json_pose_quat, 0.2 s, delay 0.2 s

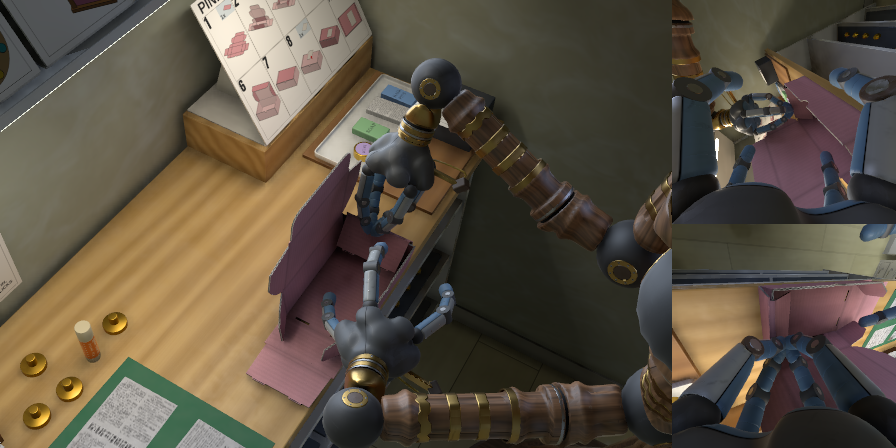R 565 -104 885, 8 41 -91, 65 66 36, 0, tips 0 -6 178, 10 2 179, 1 11 181, -9 3 180. L 454 40 919, 27 -91 -30, -43 17 -89, 159, tips 0 92 179, 86 0 179, 0 -86 179, -109 0 179. Base. Camera 171 737 1983, 32 -56 -77, -85 -53 4
{"right": {"position": [0.565, -0.104, 0.885], "rotation": [0.036, -0.350, -0.912, -0.212], "gripper": 0.000, "thumb": [0.000, -0.006, 0.178], "index": [0.010, 0.002, 0.179], "middle": [0.001, 0.011, 0.181], "ring": [-0.009, 0.003, 0.180]}, "left": {"position": [0.454, 0.040, 0.919], "rotation": [0.025, 0.263, -0.764, 0.589], "gripper": 0.159, "thumb": [0.000, 0.092, 0.179], "index": [0.086, 0.000, 0.179], "middle": [0.000, -0.086, 0.179], "ring": [-0.109, 0.000, 0.179]}, "base": [0.000, 0.000, 0.000]}

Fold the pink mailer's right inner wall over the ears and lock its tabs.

{"right": {"position": [0.566, -0.105, 0.874], "rotation": [0.037, -0.352, -0.911, -0.210], "thumb": [0.000, 0.016, 0.163], "index": [-0.024, 0.000, 0.154], "middle": [0.000, -0.026, 0.153], "ring": [0.028, 0.000, 0.153]}, "left": {"position": [0.506, 0.032, 0.920], "rotation": [0.123, 0.302, -0.774, 0.542], "gripper": 0.150, "thumb": [0.000, 0.090, 0.179], "index": [0.078, 0.000, 0.179], "middle": [0.000, -0.080, 0.179]}}
